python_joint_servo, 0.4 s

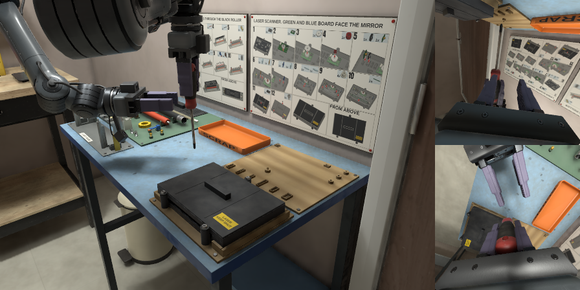R joints 7 2 -48 96 37 -102 66, 362 -6 201, -2 1 -100, 81 58 -1, 31. L joints 9 32 -88 75 49 27 42, 345 55 162, 70 -71 0, 71 70 0, 44. Torso joints 728. Base. Camera -34 -605 385, 56 72 -41, 78 -63 -3
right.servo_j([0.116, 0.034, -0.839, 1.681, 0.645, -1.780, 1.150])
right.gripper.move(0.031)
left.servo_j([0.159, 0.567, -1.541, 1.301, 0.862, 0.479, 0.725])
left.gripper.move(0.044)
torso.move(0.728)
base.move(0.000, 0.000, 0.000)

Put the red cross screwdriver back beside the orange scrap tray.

right.servo_j([0.134, -0.059, -0.750, 1.566, 0.531, -1.724, 0.951])
right.gripper.move(0.000)
left.servo_j([0.205, 0.482, -1.517, 1.239, 0.803, 0.447, 0.720])
